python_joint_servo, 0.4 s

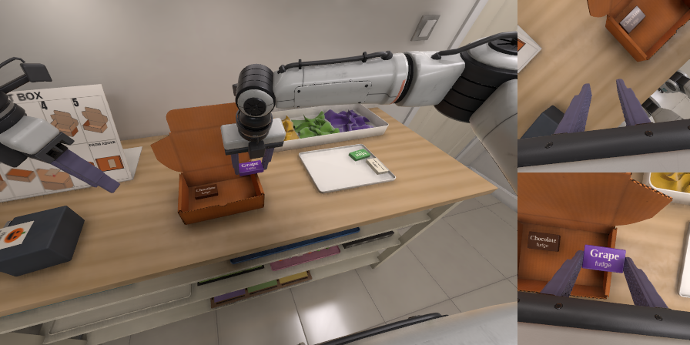R joints 103 25 -101 99 82 -77 74, 531 -79 961, 33 0 -94, 2 -100 1, 69. L joints 117 58 -107 102 108 -78 9, 484 252 1025, 14 -21 -97, -56 -82 10, 44. Torso joints 355. Base. Camera 149 -18 1327, 69 -15 -71, -22 -98 0
right.servo_j([1.790, 0.440, -1.765, 1.719, 1.424, -1.346, 1.285])
right.gripper.move(0.069)
left.servo_j([2.034, 1.018, -1.864, 1.789, 1.887, -1.369, 0.154])
left.gripper.move(0.044)
torso.move(0.355)
base.move(0.000, 0.000, 0.000)

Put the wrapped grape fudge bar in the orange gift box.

right.servo_j([1.694, 0.271, -1.818, 1.543, 1.356, -1.253, 1.288])
right.gripper.move(0.059)
left.servo_j([2.034, 1.019, -1.863, 1.788, 1.888, -1.369, 0.152])
